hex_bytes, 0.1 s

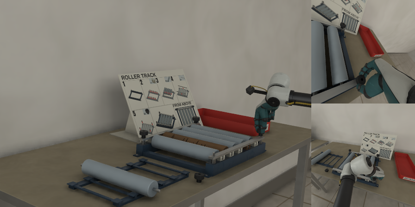R 437 436 1793, 1 100 0, -10 0 100, 23, tips 16 27 124, 24 65 125, 7 65 125, -10 42 56, -22 42 51. Base. Camera 532, 1 19 98, 100 -5 0

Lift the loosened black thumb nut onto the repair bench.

7FC7FA8018047F5707EC08138087F6800800800800800800800800800800800800800800800
